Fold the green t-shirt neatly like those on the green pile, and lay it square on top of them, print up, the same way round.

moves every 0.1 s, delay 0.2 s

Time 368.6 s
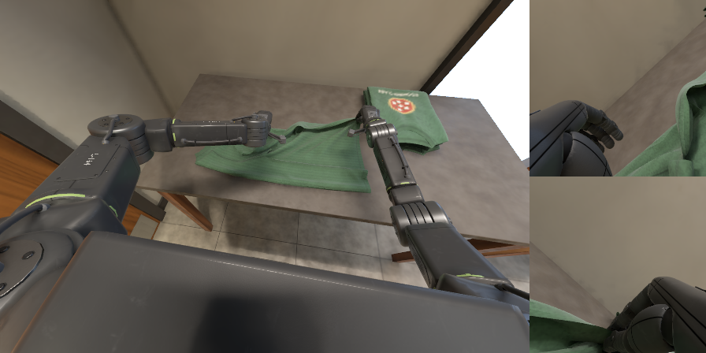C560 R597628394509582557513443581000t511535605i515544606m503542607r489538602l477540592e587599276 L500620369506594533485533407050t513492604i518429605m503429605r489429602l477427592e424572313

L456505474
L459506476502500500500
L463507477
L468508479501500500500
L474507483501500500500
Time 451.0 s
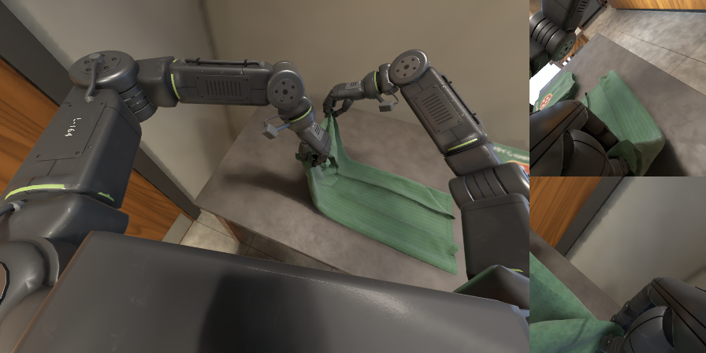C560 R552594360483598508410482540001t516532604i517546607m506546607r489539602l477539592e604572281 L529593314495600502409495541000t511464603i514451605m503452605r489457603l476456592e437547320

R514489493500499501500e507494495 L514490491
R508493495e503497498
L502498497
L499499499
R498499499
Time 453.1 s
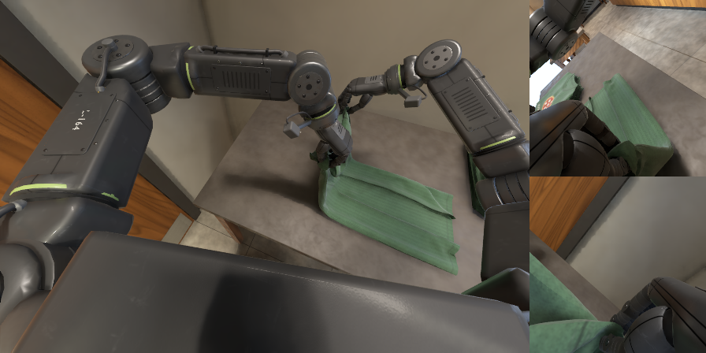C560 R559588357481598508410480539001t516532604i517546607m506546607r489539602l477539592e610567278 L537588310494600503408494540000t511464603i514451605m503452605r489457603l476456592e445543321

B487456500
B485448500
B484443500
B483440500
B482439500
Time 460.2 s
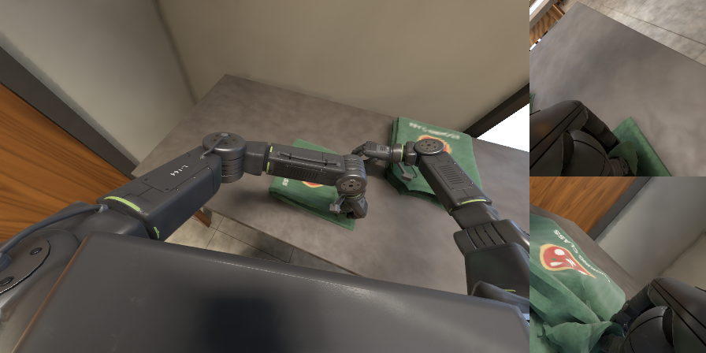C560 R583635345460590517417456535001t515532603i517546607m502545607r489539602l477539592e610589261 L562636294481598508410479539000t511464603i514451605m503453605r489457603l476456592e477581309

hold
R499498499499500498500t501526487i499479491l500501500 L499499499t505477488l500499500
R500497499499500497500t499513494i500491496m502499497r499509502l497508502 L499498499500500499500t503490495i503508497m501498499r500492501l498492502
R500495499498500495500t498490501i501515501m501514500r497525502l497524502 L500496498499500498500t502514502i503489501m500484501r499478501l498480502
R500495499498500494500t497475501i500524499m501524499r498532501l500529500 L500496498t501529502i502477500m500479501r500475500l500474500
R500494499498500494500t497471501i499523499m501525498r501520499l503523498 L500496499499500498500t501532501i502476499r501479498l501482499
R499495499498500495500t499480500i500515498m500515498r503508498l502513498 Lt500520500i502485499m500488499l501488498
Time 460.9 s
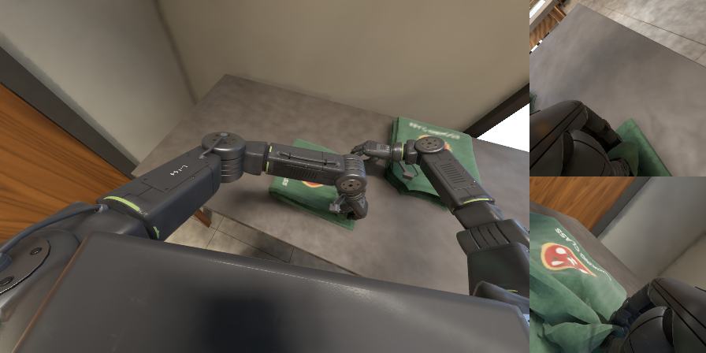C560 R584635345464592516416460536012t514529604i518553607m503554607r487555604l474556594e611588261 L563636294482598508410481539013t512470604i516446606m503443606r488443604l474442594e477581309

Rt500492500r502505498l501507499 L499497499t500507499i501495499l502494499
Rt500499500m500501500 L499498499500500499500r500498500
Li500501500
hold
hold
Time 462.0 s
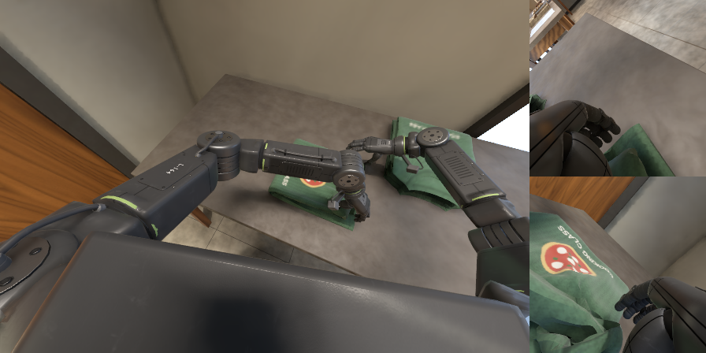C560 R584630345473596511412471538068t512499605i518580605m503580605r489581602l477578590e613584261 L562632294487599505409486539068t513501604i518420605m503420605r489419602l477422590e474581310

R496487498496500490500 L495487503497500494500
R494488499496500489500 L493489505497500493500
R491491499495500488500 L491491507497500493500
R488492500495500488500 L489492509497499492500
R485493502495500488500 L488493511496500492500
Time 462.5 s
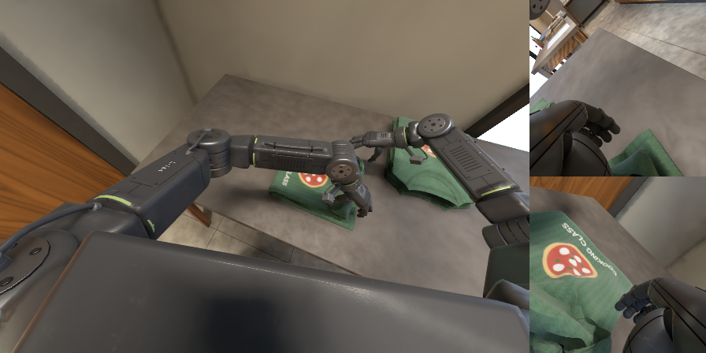C560 R583625344488599506409486539069t512498604i518580605m503580605r489581602l477578590e615579262 L561626296497600502408496540069t513501604i518419605m503420605r489419602l477421590e469581312

R484494503495500489500 L487494512496500493500
R482495503495500490500 L486495513497500494500
R483497503496500491500 L485497513498500494500
R483497503497500491500 L486498512498500494500
R486498502497500492500e493494513 L487498510498500495500
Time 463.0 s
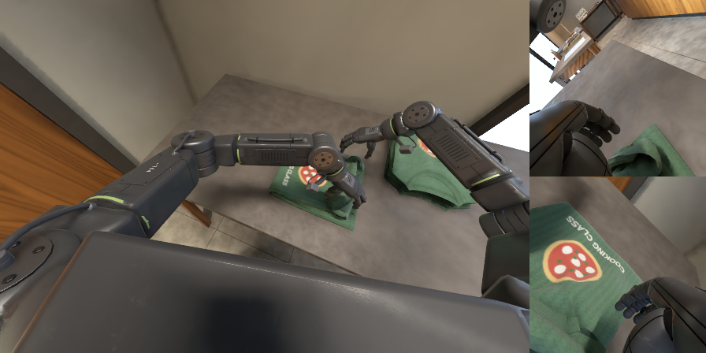C560 R578623345505600498408505539069t512498604i518580605m503580605r489581602l477578590e614576267 L557623301508600497408508539069t513501604i518419605m503420605r489419602l477421590e460583313

R490498501 L492498506
hold
hold
hold
R497499498499500498500t500497500i500503500m500503500r500502500l499505498 L499501500499500498500t500501500i500499500m500499500r500499500l500496498
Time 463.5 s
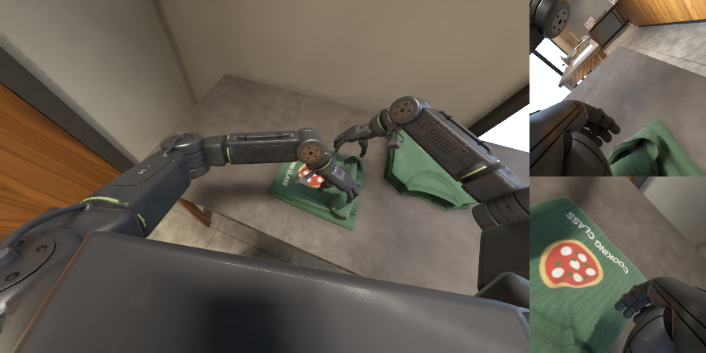C560 R574623346513599495409514539069t512498604i518580605m503580605r489581602l477578590e612574271 L553623305513599494409514539069t513501604i518419605m503420605r489419602l477421590e454585312

R496500497498500496500t500492499i500508499m500508500r500506500l499508496e499495505 L498502501498500496500t500507500i500495500m500493500r500494500l500494497
R494500495498500494500t500492499m500509500e499492506 L499503502498500495500t500509499i500494500m500491500r500493500
R494501495497500493500i500505499r500505500l500506497e499491507 L499503502498500494500i500495500r500494500l500494497
R495502494497500492500m500502500r500504500e498491508 L501504501497500493500i500497499r500496500l499494497
R496502494496500491500e496491510 L501506501497500492500
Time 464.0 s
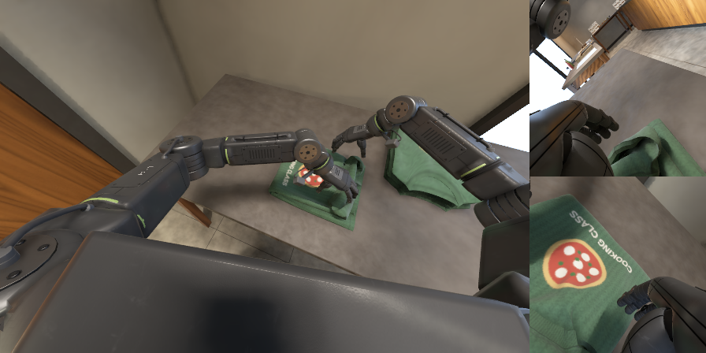C560 R573623345518598493410519539080t512491604i518588604m503589605r489587602l477584588e612573272 L554623305517598492410519539081t513509604i518413605m503412605r489413602l478419589e452586311

R496502495496500490500e496489511 L501507502496500492500l499496498
R496504495495500490500e494487513 L501508502496500491500
R497505496495500489500e494486514 L501509501496500491500
R499506496496500489500e493487513 L502509501496500491500
R501509496497500492500e494491510 L502512500497500492500
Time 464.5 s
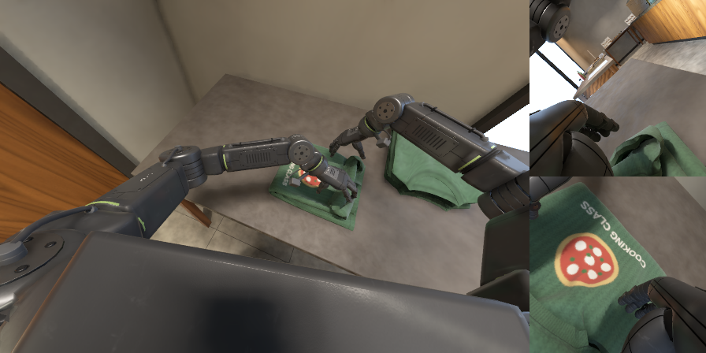C560 R572624343532594486414534537080t512490603i518590604m503590605r489590602l477588586e611568276 L555626306529595487413532537081t513511603i518415605m503411605r489410602l477413586e450591308

R503511496498500495500e497495505 L504513499
R507514495e499500501 L506517496
R509515494 L509517494500500499500
R512511494 L510513493
R512507494 L510508493
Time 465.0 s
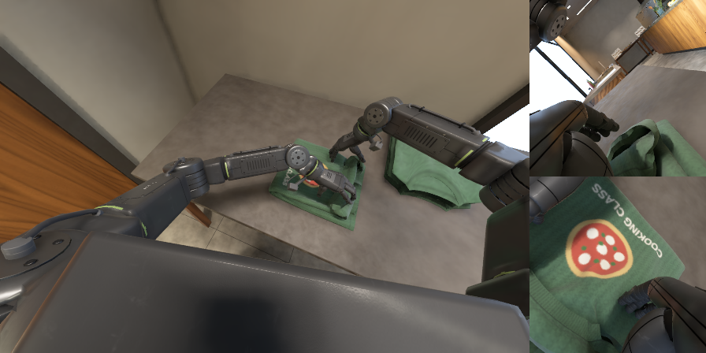C560 R574629341541590483418544535080t512490603i518590604m503590605r489590602l477588586e610564279 L557632306537592484416540536081t513511603i518415605m503411605r489410602l477412586e451597304

R513502494 L511503493
R513500494 L512500493
R513499493 L513499493
R513499493 L514499493
R513499493 L513500493
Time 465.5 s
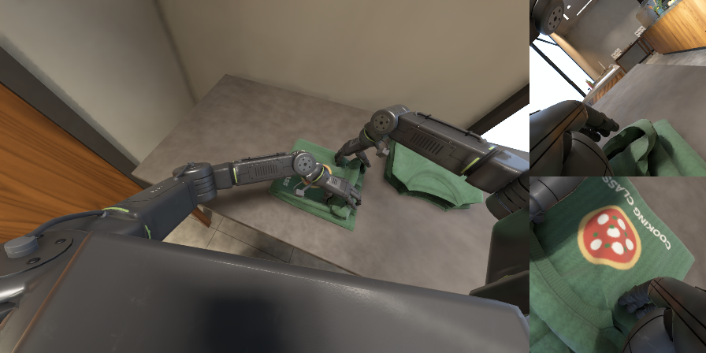C560 R580632339540590483417544536080t512490603i518590604m503590605r489590602l477588586e612565275 L563635303537591484416541536081t513511603i518414605m503411605r489410602l477412586e456599302

R513499493 L513500493
R511499494 L511499493
R509500494 L510499493
R505500496 L506499495
Rm500499500
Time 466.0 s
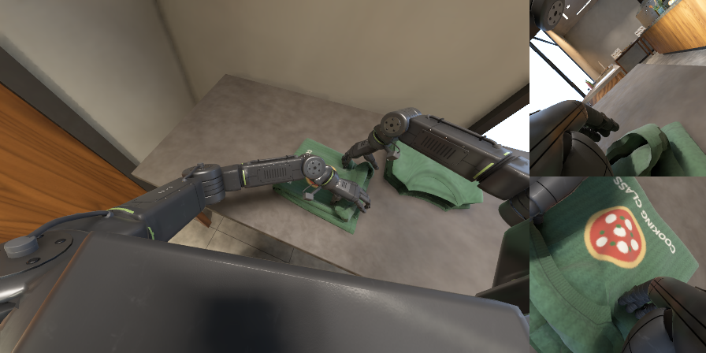C560 R586632337540590483417544535080t512490603i518590604m503590605r489590602l477588586e615565272 L569636301537591484416541536081t513511603i518414605m503411605r489410602l477412586e462599301

R500499499
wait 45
Rm501500500
hold
hold
hold
Rm499499500
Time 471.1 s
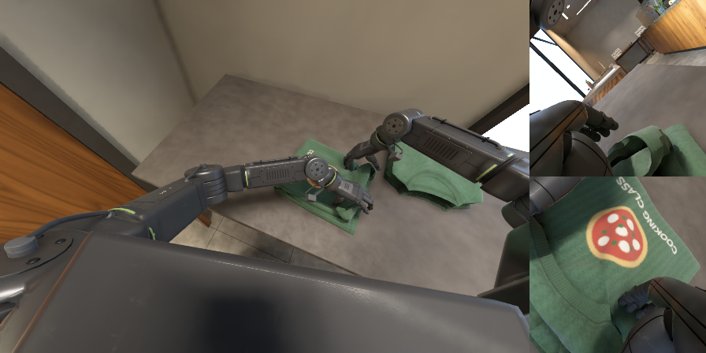C560 R587632336540590483417544535080t512489603i518590604m503589605r489590602l477588586e616565271 L570636300537591484416541536081t513511603i518413605m503411605r489410602l477412586e463599301

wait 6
Rm500500501
hold
hold
hold
hold
hold
Rm500499499
R499500499
R499503499
R499506499
R499507499
R499506499 L500499499
R499504499 L502499497
Rm500501500 L504498496
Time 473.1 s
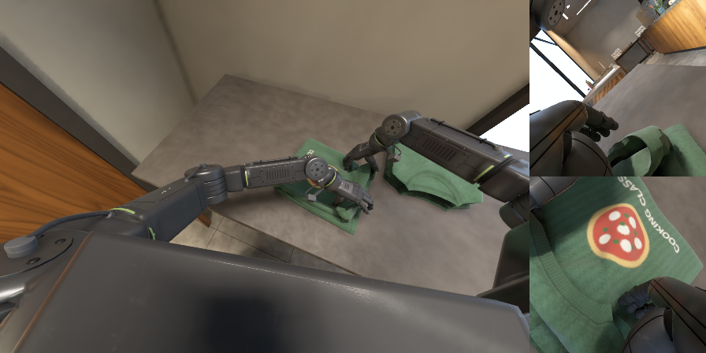C560 R587634336540590483417544536080t512489603i518590604m503589605r489590602l477588586e615566271 L570636300537591484416541536081t513511603i518413605m503411605r489410602l477412586e463599301

L506498495e506497502
Rm500501501r501500500 L507497495
Ri499499500 L508496494
L508495493
L508494493
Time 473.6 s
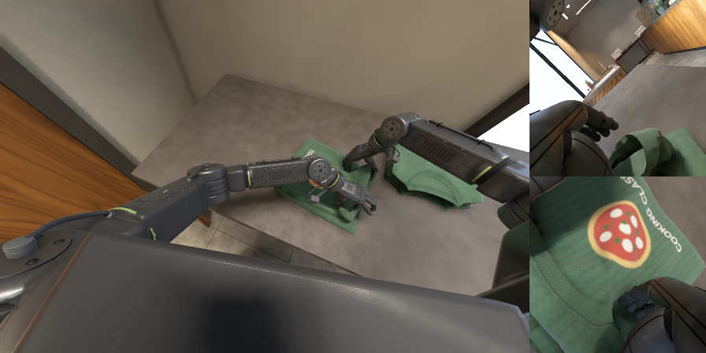C560 R587635336540590483417544536080t512489603i518590604m503590605r489590602l477588586e615566271 L572635299537591484416541536081t513511603i518413605m503411605r489410602l477412586e465598301

L508493493e508493504
L508492493e508490506
Ri501501500 L508492493e508488507
Rm500501499 L508493493e508490505
Rr499500501 L508494493e509490504
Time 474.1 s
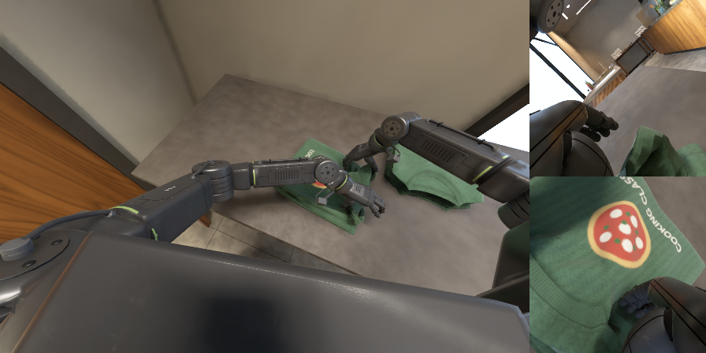C560 R587635336540590483417544536080t512489603i517589604m503590606r490590602l477588586e615566271 L576632296537591484416541536081t513511603i518413605m503411605r489410602l477412586e468596302

L508494493e509491503
L508495494e509492502
L508496494
L507497494
Rr500499499 L507498494
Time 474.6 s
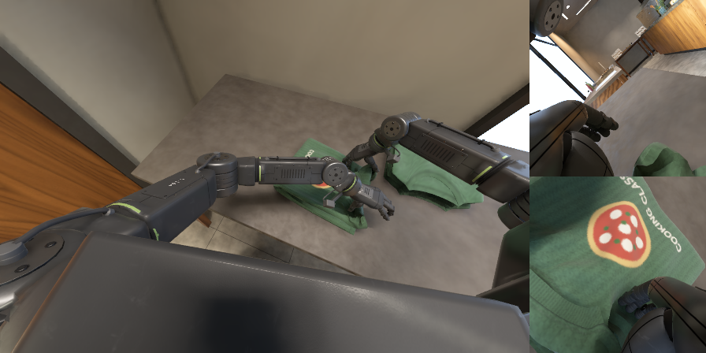C560 R587635336540590483417544536080t512489603i518589604m504590605r489590603l477588586e615566271 L580630294537591484416541536081t513511603i518413605m503411605r489410602l477412586e472592304

L505498496
Ri500499500m499500500
hold
Rr501500500 L499499499
Rm500500501
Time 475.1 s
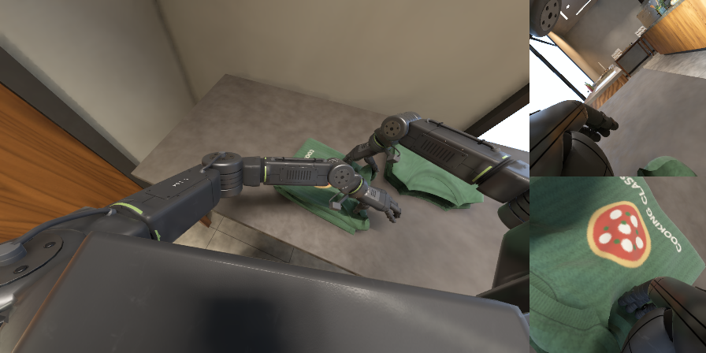C560 R587635336540590483417544536080t512489603i518589604m503590605r489590602l477588586e615566271 L583630292537591484416541536081t513511603i518413605m503411605r489410602l477412586e475591303

Ri500501500
Ri499500500
Ri500499500
Ri500498500r500501501
Ri500501500m500501500
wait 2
Rr499500499
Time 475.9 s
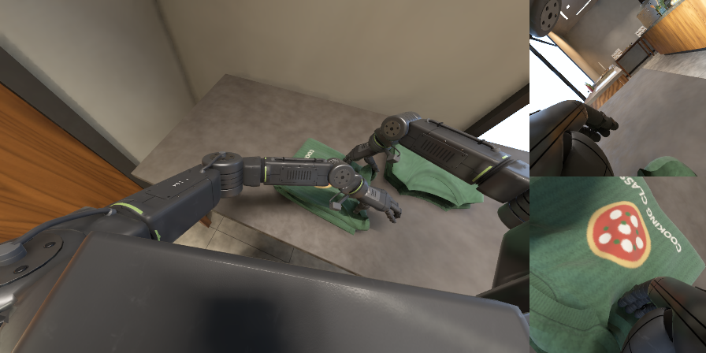C560 R587635336540590483417544536080t512489603i517588604m503589606r490591603l477588586e615566271 L583629292537591484416541536081t513511603i518413605m503411605r489410602l477412586e475591303

hold
Rm500500499
hold
hold
Ri501501500
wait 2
Rr500499500
Rm500500501
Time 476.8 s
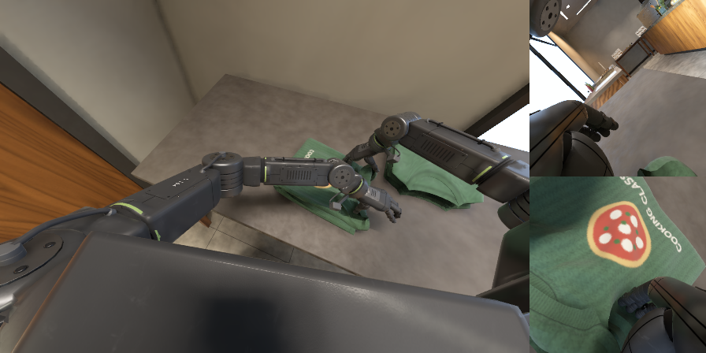C560 R587635336540590483417544536080t512489603i518589604m503590605r489590602l477588586e615566271 L583629292537591484416541536081t513511603i518413605m503411605r489410602l477412586e475591303

hold
Rr501500501
hold
Ri500501499
hold
Rm500501500
Ri500502499
Rr499500500
hold
hold
Rr500500499
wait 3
Rr500501500
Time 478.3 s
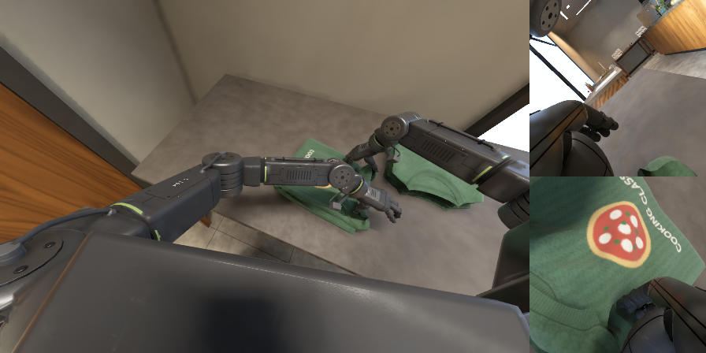C560 R587635336540590483417544536080t512489603i518586605m503590605r489590602l477588586e615566271 L583629292537591484416541536081t513511603i518413605m503411605r489410602l477412586e475591303

hold
Rm500501499
hold
hold
hold
Rr500500501
hold
Rm500501501r500499500
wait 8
Rm500500499
hold
hold
Rm500501500
Rr501501500
hold
hold
Rr500500501
hold
Rm500501501
hold
Rr499499499
hold
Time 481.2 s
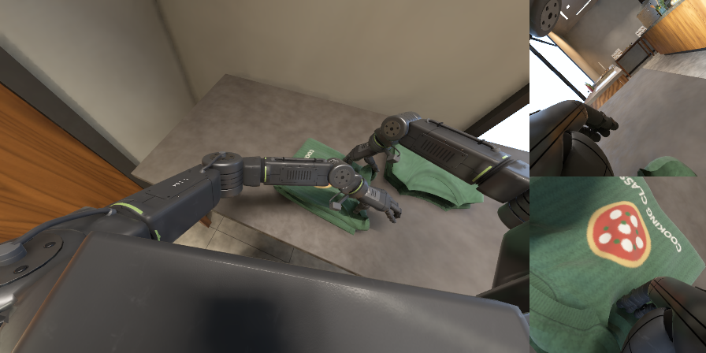C560 R587635336540590483417544536080t512489603i518586605m503590606r490590603l477588586e615566271 L583629292537591484416541536081t513511603i518413605m503411605r489410602l477412586e475591303

Le502490506
Le504478513
L499499499e506468517
Rm500500499 Le508466516
Rr500501500 Le509468512
Le509472509
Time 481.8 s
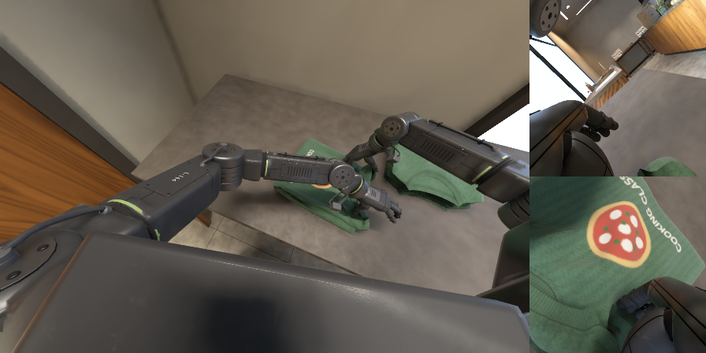C560 R587635336540590483417544536080t512489603i518586605m503590606r489590602l477588586e615566271 L584630292537591484416541536081t513511603i518413605m503411605r489410602l477412586e476585307

Rm500501500 Le509475506
L500500499
L503500499500500499500
L505500499499500498500
L507499499
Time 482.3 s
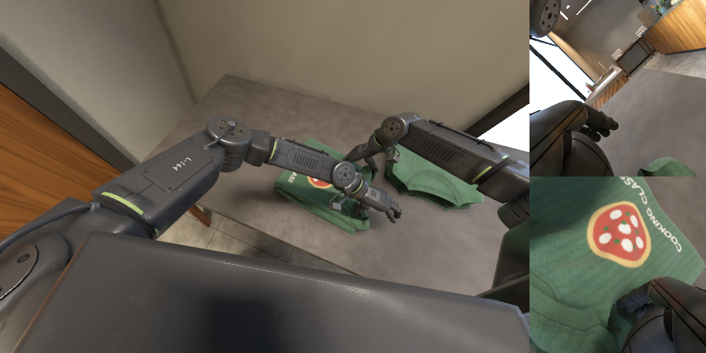C560 R587635336540590483417544536080t512489603i518586605m503590605r489590602l477588586e615566271 L584630292537591484416541536081t513511603i518412605m503411605r489410602l477412586e479572311

L509499499499500497500
L511499499499500497500
Rr501500501 L511499500499500496500
L511499501499500496500e506518488
L511501502498499496500e507520486
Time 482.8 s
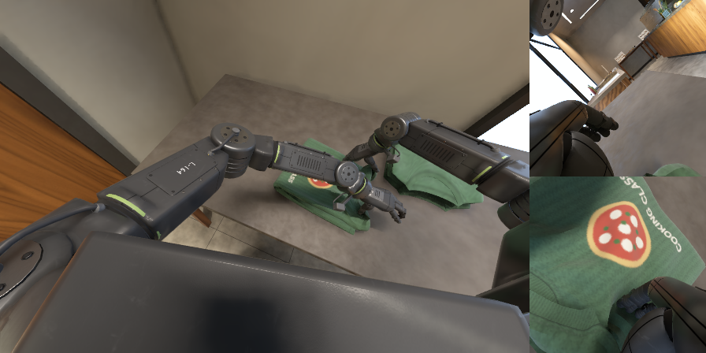C560 R587635336540590483417544536080t512489603i518586605m503590605r489590602l477588586e615566271 L588630292540590482418544536081t513511603i518413605m503411605r489410602l477412586e482576309

Rr500499500 L511503502498499496500e508521484
Rm500501501 L510504502498500496500e509518484
Rr500500499 L510504502499500496500e510515484
L509504501499500497500
L508504500499499497500
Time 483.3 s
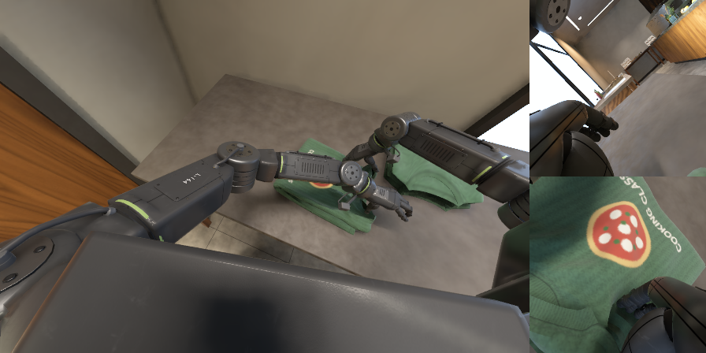C560 R587635336540590483417544536080t512489603i518586605m503590605r490590603l477588586e615566271 L593630293545587480420549534081t513511603i518413605m503411605r489410602l477412586e485584303

L507503498499500497500
Rm500500499 L506503498499499497500e509503491
Rr499500500 L504502498
L502501499
Rm500501500 L500500499500500499500
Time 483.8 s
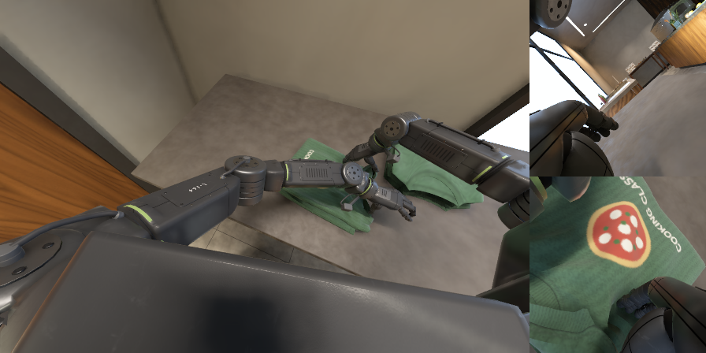C560 R587635336540590483417544536080t512489603i518586605m503590606r490590602l477588586e615566271 L597632293549584478423554533081t513511603i518412605m503411605r489410602l477412586e489588298

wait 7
Rr501500500
hold
hold
hold
Rr500500501
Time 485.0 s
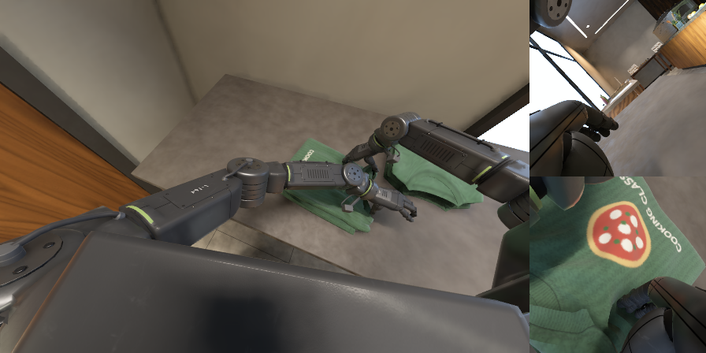C560 R587635336540590483417544536080t512489603i518586605m503590605r490590602l477588586e615566271 L598633293550584478423555533081t513511603i518413605m503411605r489410602l477412586e490588297

hold
hold
Rr499500500
hold
hold
hold
Rr500500499
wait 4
Rm500500501
hold
hold
hold
Rm500501500r501500501
hold
Rm500501499
hold
hold
Rr499500500
hold
hold
Rr500500499
hold
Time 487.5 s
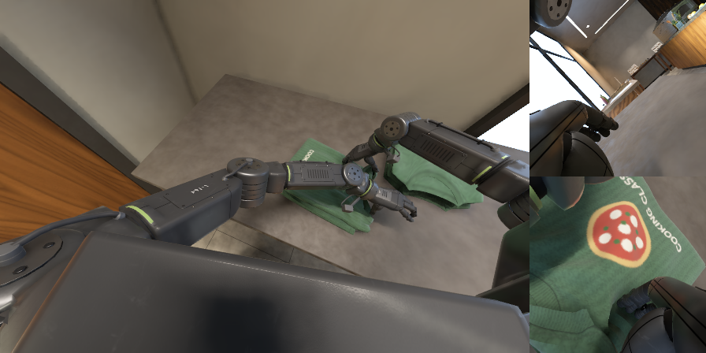C560 R587635336540590483417544536080t512489603i518587605m503590605r489590602l477588586e615566271 L598633293550584478423555533081t513511603i518413605m503411605r489410602l477412586e490588297

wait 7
Rr500500501
hold
hold
hold
hold
hold
hold
Rm500500501
Rr500500499
hold
hold
hold
Rm500501499
hold
hold
hold
Rr500500501
hold
hold
hold
hold
hold
hold
